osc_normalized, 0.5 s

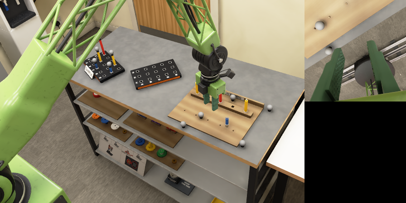R 775 -238 167, -1 0 -100, -33 -94 0, 36. Base. Camera 32 -697 1034, 51 53 -68, 61 -78 -15

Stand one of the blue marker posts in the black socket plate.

[0.338, -0.194, -0.431, 0.002, -0.005, -0.060, 0.30, 0.000, 0.000, 0.000]
